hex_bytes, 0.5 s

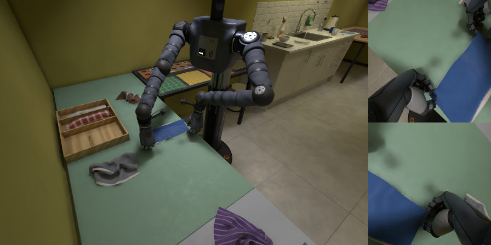R -189 699 725, -32 82 48, 41 57 -71, 22, tips 15 28 124, 21 65 125, 4 65 125, -13 66 122, -27 68 109. L 41 699 852, -31 82 48, -10 -53 84, 23, tips 15 -28 124, 21 -65 125, 4 -66 125, -13 -65 122, -28 -68 109. Base. Camera 732, 1 61 79, 100 -2 0

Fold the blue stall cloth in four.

82782967B69083F81FC3C8008008008008008008008008008008008008008008007C47E868794876E815C29800800800800800800800800800800800800800800800800800800
